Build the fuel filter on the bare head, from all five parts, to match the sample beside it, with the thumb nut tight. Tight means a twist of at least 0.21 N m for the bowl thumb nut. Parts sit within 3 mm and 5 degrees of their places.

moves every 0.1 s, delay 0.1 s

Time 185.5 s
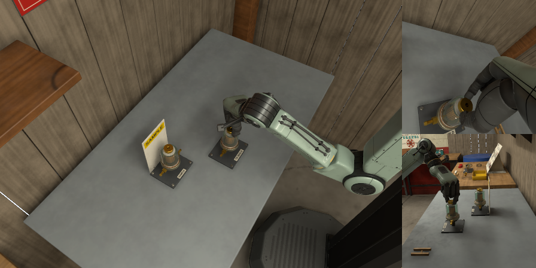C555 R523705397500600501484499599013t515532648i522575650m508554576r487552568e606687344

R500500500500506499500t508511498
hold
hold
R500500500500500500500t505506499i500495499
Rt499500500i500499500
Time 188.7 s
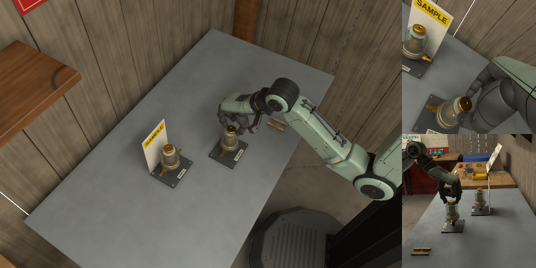C555 R523705397500600501422499562019t519529648i521582650m508552589r487548580e615687341

R500500500500486500500
R500500500499486500500
R500500500499485500500
R500500500500490500500
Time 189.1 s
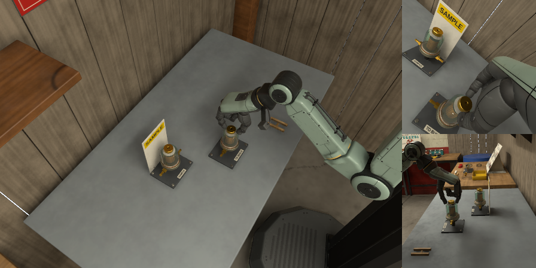C555 R523705397500600501409499542019t519529648i521582650m508552589r487548580e613687341

hold
hold
hold
R499500500
hold
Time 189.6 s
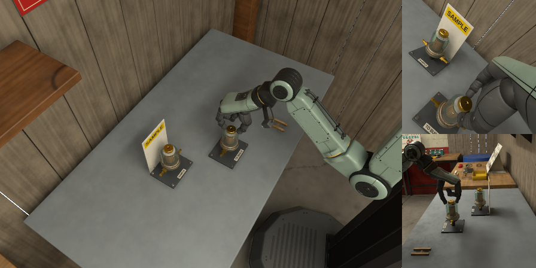C555 R523705397500600501408499540019t519529648i521582650m508552589r487548580e613687342

hold
hold
Rt501502500i500497500
Rt501504500i500495500
Ri500495500
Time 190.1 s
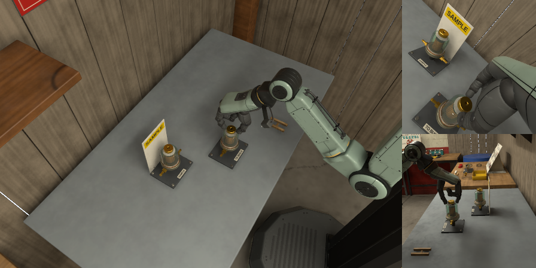C555 R523705397500600501408499540017t519530648i521581650m508552589r487548580e613687342

Rt500504500i500495500
Rt500501500i500498499
Rt501505499i501494498m500500498r500501498
Rt501509498i502490497m500499496r500500496
Rt501511497i502488497
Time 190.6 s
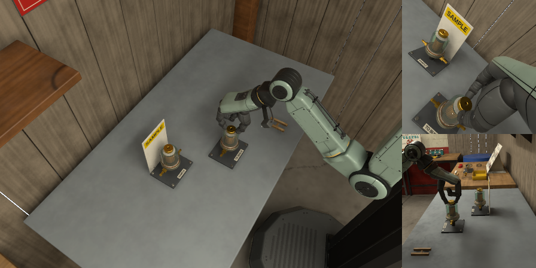C555 R523705397499600501408499540013t520533648i521578650m508552587r487549577e613687342

Rm500500496r500500497
Rm500500496r500500497
Rm500500496r500500497
Rm500500496r500501497
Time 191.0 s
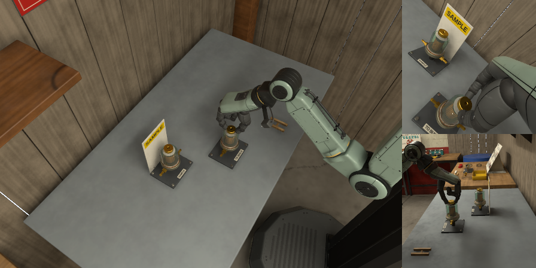C555 R523705397499600501408499540012t520533648i521577650m508552582r487548573e613687342

Rm500500496r500501497
hold
Rm500501497r500501497
hold
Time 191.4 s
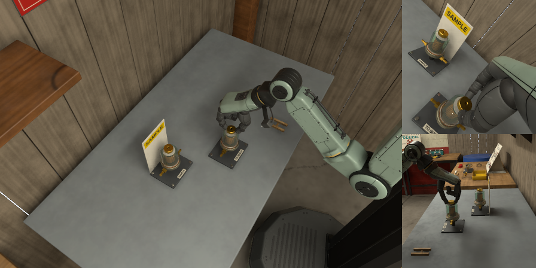C555 R523705397499600501408499540012t520533648i521577650m509552578r487550570e613687342

hold
R500500500500502500500m500501499r500502498
R500500500500508500500
R500500500500513500500
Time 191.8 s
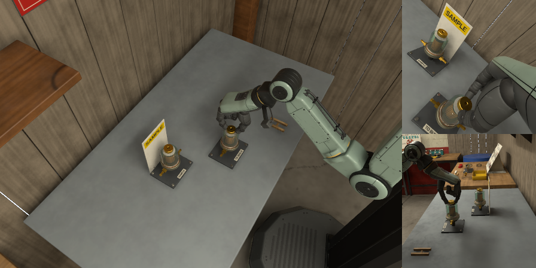C555 R523705397499600501411499545013t519533648i521576650m509554576r486552567e614687341

R500500500500515500500
R500500500500515500500
R500500500500515500500
R501500500500516500500t504507499i500493499
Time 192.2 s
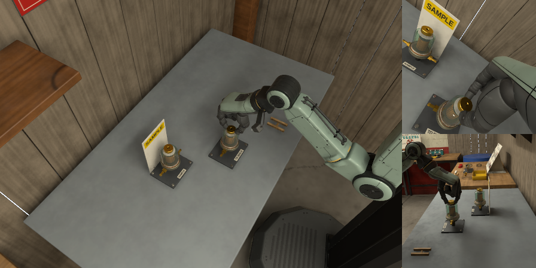C555 R523705397499600501423499564013t516533648i521576650m509554576r487552567e615687341

R501500500500516500500t506508499i500493498
R500500500500516499500t506510499i500491498
R500500500500517499500t506511498i501490497
R499500499500517500500
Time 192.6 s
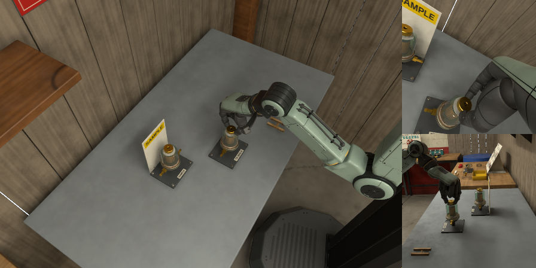C555 R524705397500600501442499581012t517534648i521576650m509554576r487552567e614687341

R499500499500516500500
R499500500500518499500t507510498
R498500500500521500500
R498500499500522500500
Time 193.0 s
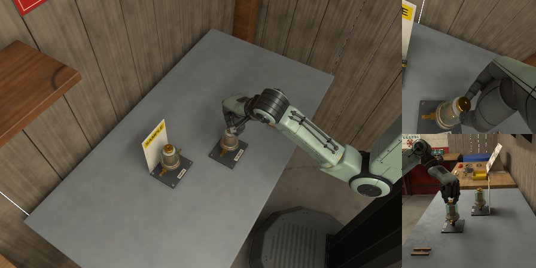C555 R524705398500600501467499594011t515534648i521575649m509554576r487552567e610687343

R499500499500522500500
R498500500500515499500t510510498i501492498
R496499500500506499500
hold
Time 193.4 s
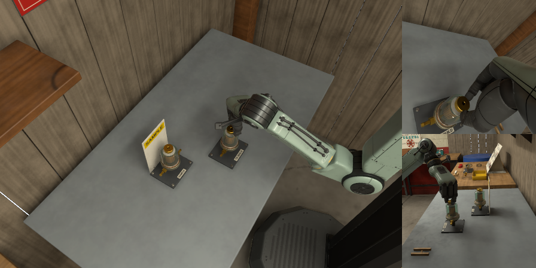C555 R525705397501600501489499599010t515534648i521573649m509554576r487552567e606687344

hold
R499500500t507506499i500496499
Rt502501500i500499500
Rt499499500i500501500
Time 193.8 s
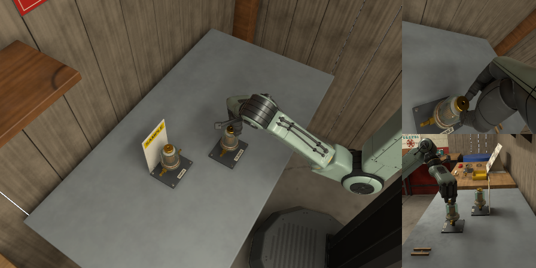C555 R526705397501600501489499599010t516534648i521574649m509554576r487552567e606687344

hold
Rt501499500i500501500
Rt501499500i500501500
Rt501496500i499504500
Rt501496500
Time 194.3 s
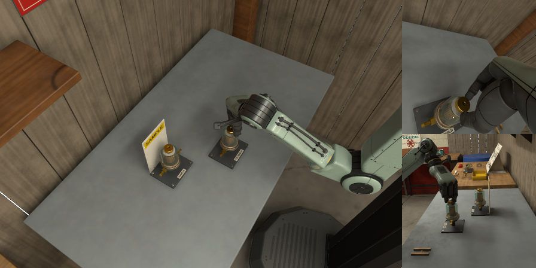C555 R525705397501600501489499599014t514532648i521576649m509554576r487552567e606687344

Rm500500501r500500501
Rt503500500i500503500m500499506r500498505
Rm500498509r500498506
Rt503501500i500502500m499499508r500499506
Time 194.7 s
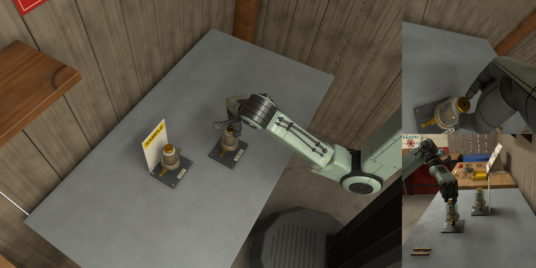C555 R525705397501600501489499599019t516529648i520580649m509553580r487551570e606687344

Ri499501500m499501505r500499506
Rm500500503r500499506
Ri500501500m500500503r500498505
Rt501500500
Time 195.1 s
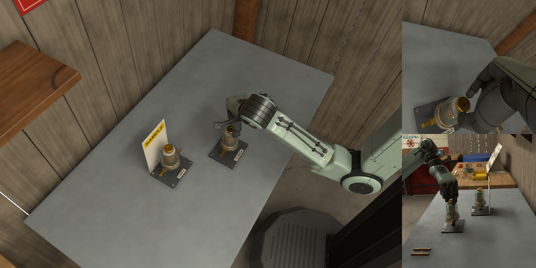C555 R525705397501600501489499599019t518529648i520582650m508552587r487549578e606687344

R500500500500497500500m500500502
R500500499500489500500
R500500498500481500500
R501500498500478500500
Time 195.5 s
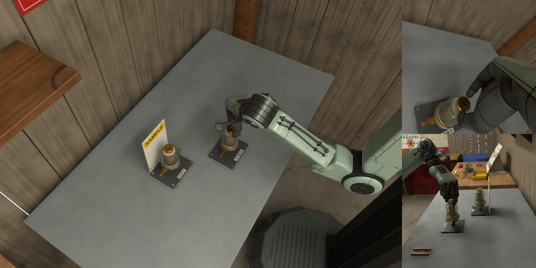C555 R525705397501600501477499597019t519529648i520583650m508552589r487548580e609687343

R500500498500478500500
R500500499500480501500
R500500499500483501500
R500500499500484501500
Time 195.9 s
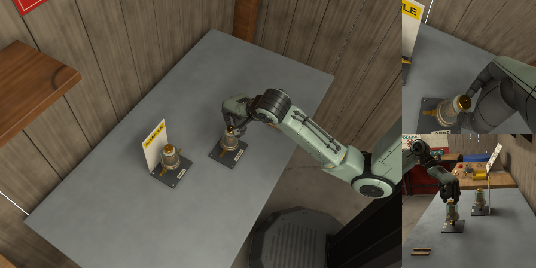C555 R525705396501600501448499585019t519529648i520583650m508552589r487548580e615687341

R500500499500484500500
R501500499500484500500
R500500499500484500500
R500500500500485500500
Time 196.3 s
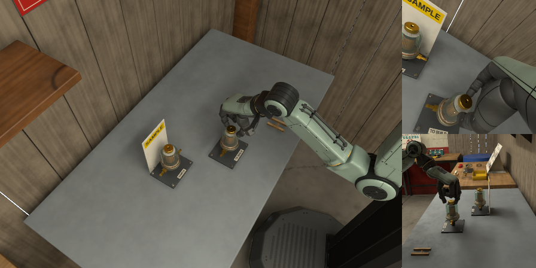C555 R525705396500600502428499569020t519529648i520584650m508552589r487548580e616687340

R500500500500486501500i499498500
R500500499499486501500i499497501
R501500499500485500500
R500500500500485500500
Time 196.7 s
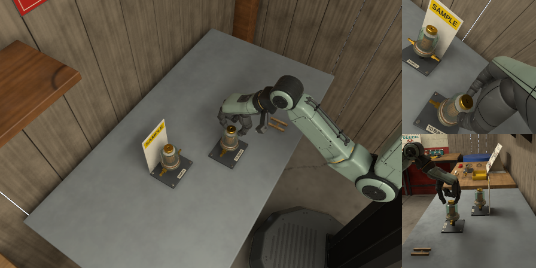C555 R524705396499600502414499551020t519529648i520584651m508552589r487548580e616687340

R500500500500489500500i500496499
hold
R500500499i500496499
Ri500496499
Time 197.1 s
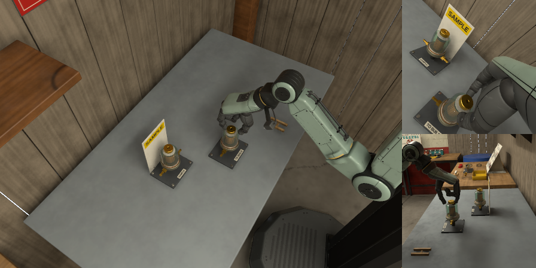C555 R524705396499600502408498540020t519529648i520584651m508552589r487548580e615687340

hold
hold
R500500498i500495498
hold
R501500499
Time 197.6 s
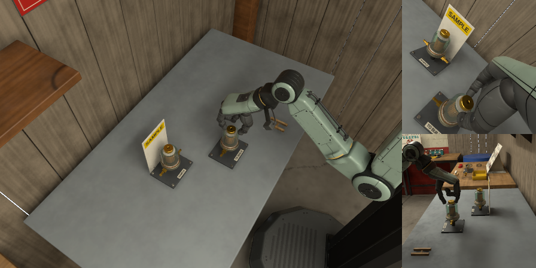C555 R524705396499600502408498540019t519529648i520583650m508552589r487548580e615687340

Ri500495499
Rt500499501i500498500
Rt500502500i500501500
Rt500504500
R500500500t500505500
Rt500504500i500501500
Rt500503500
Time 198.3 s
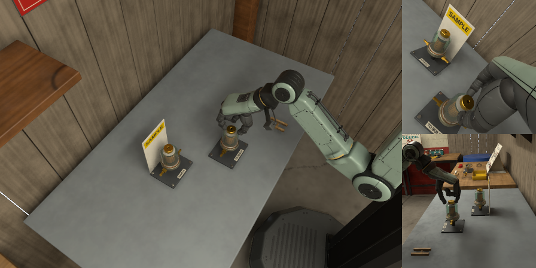C555 R524705396499600502408498540016t519533648i520585650m508552589r487548580e615687340

Rt500503500
Rt500503500
Rt500503500
Rt500503500
Rt500503500
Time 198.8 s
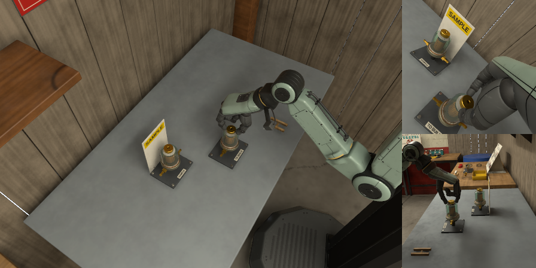C555 R524705396499600502408499540012t520538649i520586650m508552589r487548580e615687340

Rt500499500i500499500
Rt500503499i500495500m500500499r500501498
Rt501507498i501492499m500500496r500500496
Rt501508497i501491498
Rt500509498i501491498m500500496r500500496
Ri501491498m500500496r500500497
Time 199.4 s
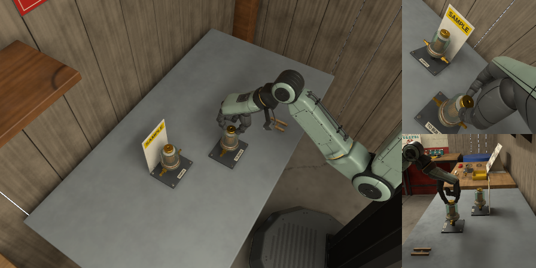C555 R524705396499600502408498540010t520539648i520583650m508552586r487548576e615687340

Rt500509498m500500496r500500497
Rm500500496r500501497
Rt501510497i501491498m500500496r500501497
Rm500500496r500501497
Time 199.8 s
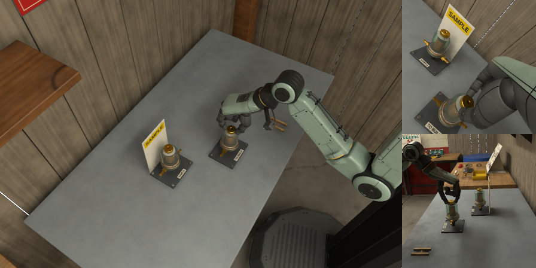C555 R524705396499600502408498540010t520539648i520583650m508552580r487549572e615687340

Rm500501497r500501497
Ri502490498m500501498
hold
Ri501490498m500501499r500502499
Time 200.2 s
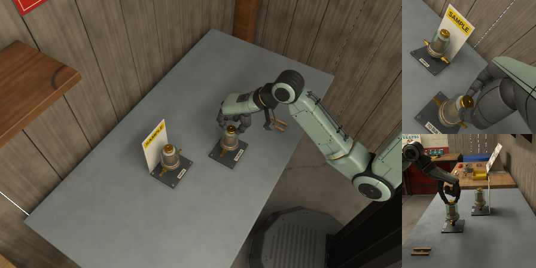C555 R524705396499600502408498540010t520539648i520583650m508554576r487551568e615687340

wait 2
R500500500500504500500
R500500500499510500500
R500500500500514500500
R500500500500515500500
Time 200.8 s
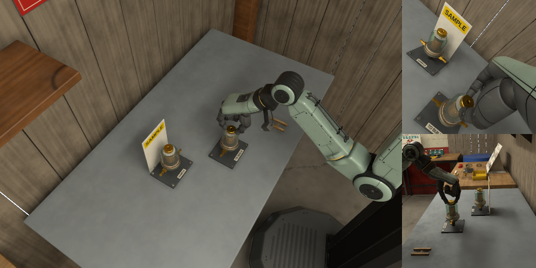C555 R524705396499600501413499549010t519539648i520583650m508554576r487552568e616687340

R501500500500515500500
R500500500500515500500
R500500500500515499500
R500500500500516499500
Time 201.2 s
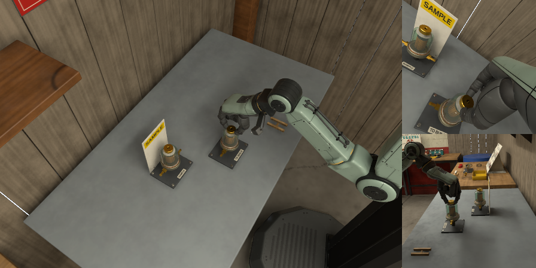C555 R524705396499600501426499568010t517540648i520583650m508554576r487552568e616687340

R500500500500516500500t505510498
R501500500500516500500
R500500500500517500500
R499500500500517499500
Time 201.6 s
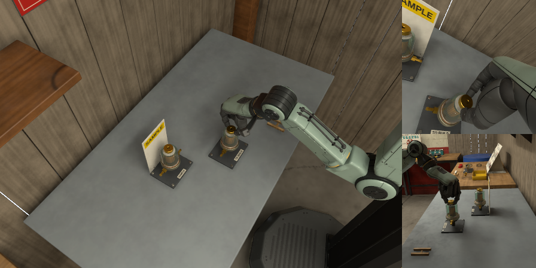C555 R525705396500600501446499584009t517540648i520582649m508554576r487552568e615687341

R498500499500519499500
R498500499500521500500t507510497
R499500500500522500500
R499500500500521500500
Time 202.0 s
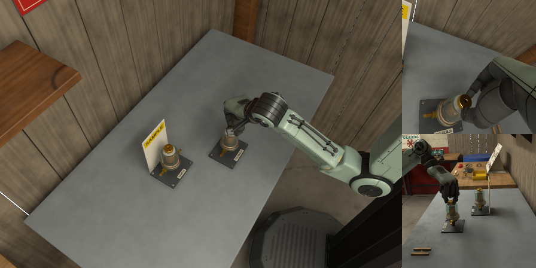C555 R525705396500600502473499596008t516540648i520581649m508554576r487552568e609687343

R497500500500513499500i500494499
Rt508509498
hold
Rt509509498
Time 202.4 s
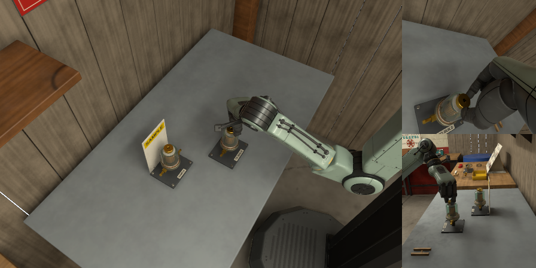C555 R526705396501600502489499599007t516540648i520580649m508554576r487552568e606687344

R499500500500500500500t507507498i500496499
Rt502502500i500499500
Rt499500500i500501500
Rt499499500
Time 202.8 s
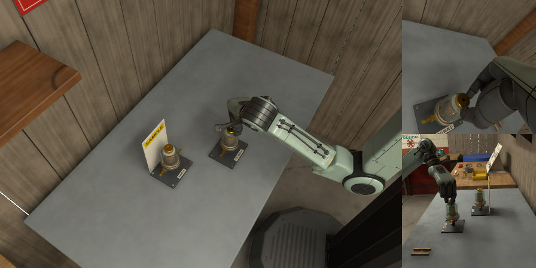C555 R526705396501600502489498599008t516540648i520580649m508554576r487552568e606687344

Rt500499500i500501500
Rt501499500i500501500
Rt501497500i499503500
Ri500503500
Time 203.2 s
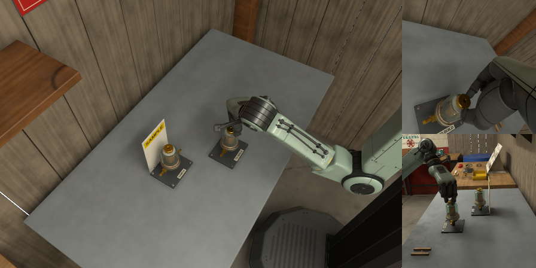C555 R525705396501600502489499599011t515538648i520582649m508554576r487552568e606687344

Rt501498500i500501500
Rt502496500m500499505r500498504
Rt503494500m500499507r500499506
Rm500500507r500499506
Ri500499501m500500507r500499506
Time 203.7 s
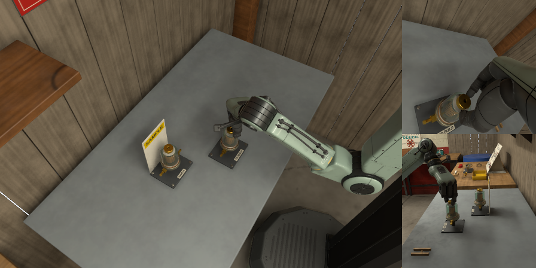C555 R525705396501600502489499599017t518532648i520583649m508553581r487551572e606687344

Rt501499501m500499506r500498505
Ri500499500r500498504
R500500500500498500500m499500502r500499503
R500500500500490500500m499500502
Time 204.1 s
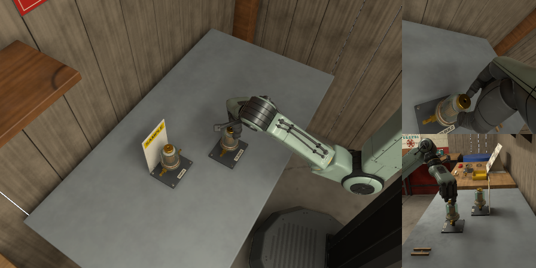C555 R525705396501600502489499599018t519530649i520582650m508552588r487548578e606687344

R501500499500482500500
R501500498500478500500m500500501
R500500498500477500500
R499500498500479501500
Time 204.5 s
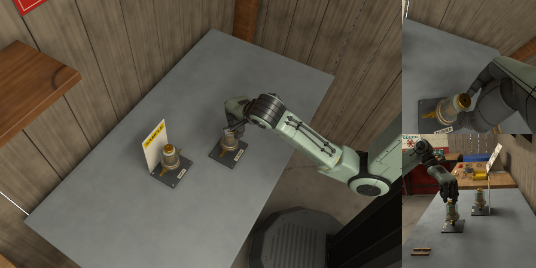C555 R525705396502600502462499593019t519530649i520584650m508552590r487548580e613687342

R500501499500482501500
R500500499500484500500i500497500
R500500499499484500500i500496500
R500501499499484501500
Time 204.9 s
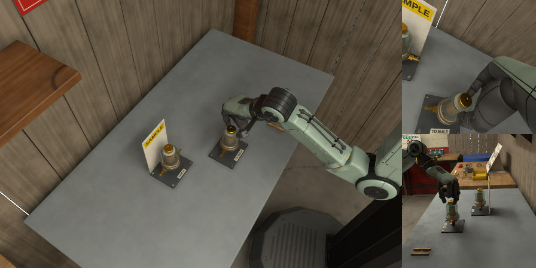C555 R525705396501600502438499579020t519530649i519585650m508552590r487548580e616687340

R500501499500484500500i501495499
R500500498500484500500i501494499
R500500498499485500500
R500500499499486500500i501492499
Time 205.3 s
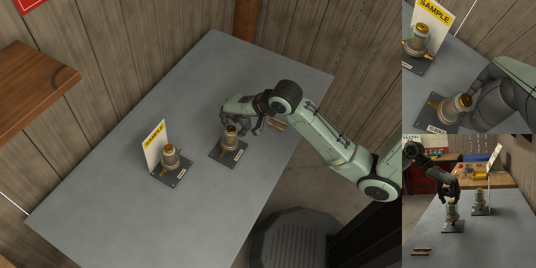C555 R525705396500600502421498561020t519530649i519586651m508552590r487548580e617687339

R501500499500485500500
R501500499500485500500i501492499
R500500499499489500500i501491498
R500500498499495500500
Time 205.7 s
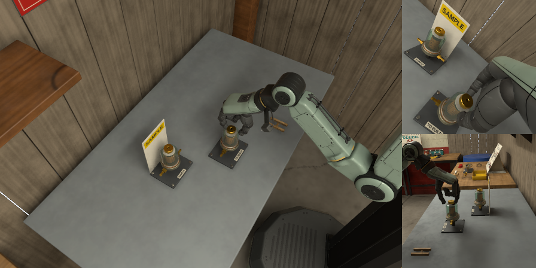C555 R525705396499600502410498543020t519530649i519585651m508552590r487548580e615687340

R501500496i501491498
R501500499500501500500i501491498
hold
Ri501490498
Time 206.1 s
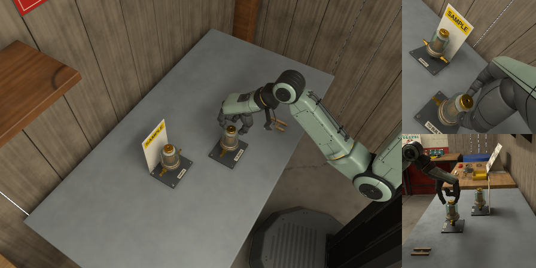C555 R524705396499600502409498541019t519530649i520584650m508552590r487548580e615687340

hold
hold
R501499498500508500500
R501499498500516500500
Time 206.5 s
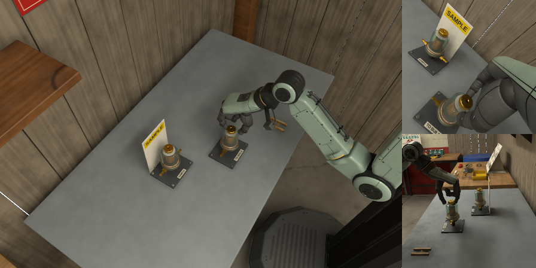C555 R524705396499600502411498546019t519530649i520583650m508552590r487548580e616687340

R502499499500519500500i501491498
R502499499500520500500
R502500500500520499500
R502500500500518499500
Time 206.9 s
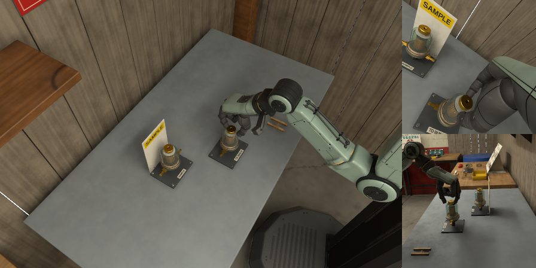C555 R524705396500600502428498569018t519530649i520582650m508552590r487548580e617687340

R502500500500511500500
hold
Ri501492499
R502500499500501499500
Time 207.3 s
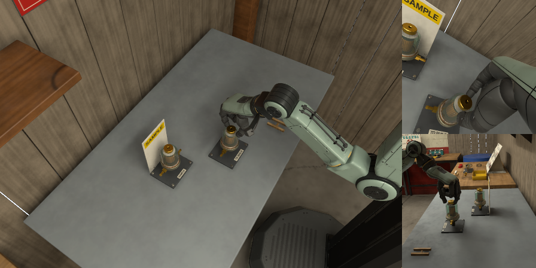C555 R524705396500600502434498575018t519530649i520582650m508552590r487548580e616687340

hold
hold
Rt500503500i500496500
Rt500506500i500499500
R501500500t500506500i500499500
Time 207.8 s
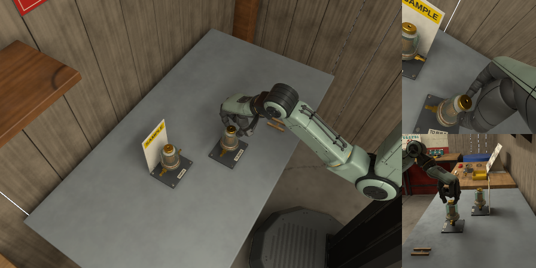C555 R525705396500600503435498576017t519531649i520582650m508552590r487548580e616687340

Rt500506500i500499500
Rt500505500
Rt500505500
Rt500501499i500497499
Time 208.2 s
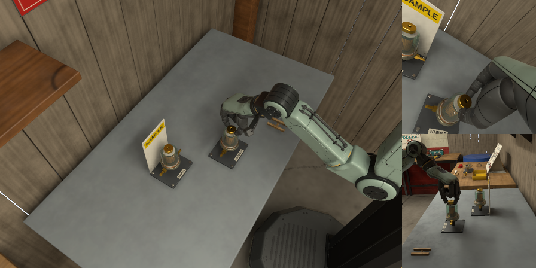C555 R525705396501600502435499576010t519538649i520583651m508552590r487548580e616687340

Rt500504498i500493498m500500499r500500499
Rt500508498i501489498m500500496r500500497
Rt501510497i502487497r500500496
Rt501510497m500500496r500500496
R500499499m500500496r500500497
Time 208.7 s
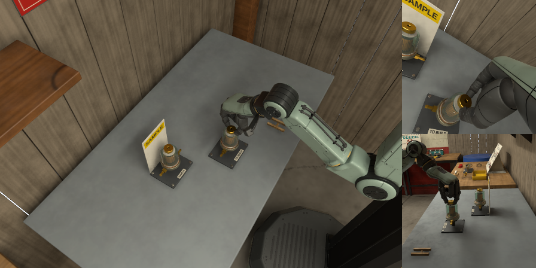C555 R525705396501600502435499576008t519539649i520581650m508552586r487548576e616687340

Rt501511497i502487497m500500496r500500497
Rm500500496r500500497
R500499500m500500496r500501497
Rm500500496r500501497
